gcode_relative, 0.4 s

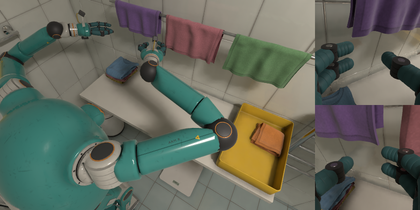R 533 -30 1201, 80 56 -22, 54 -83 -15, 34, tips 0 -26 146, 12 25 147, -12 25 147. L 521 231 1200, 83 -52 -22, -50 -85 13, 34, tips 0 26 145, 12 -25 147, -12 -25 146. Base. Camera -9 -459 1667, 48 37 -79, 58 -81 -2

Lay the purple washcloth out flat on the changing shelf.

T1 G91 G1 X17.6 Y6.5 Z1.8
T2 G91 G1 X16.8 Y-3.5 Z1.6 A0.0 B0.0 C0.0 S34.4
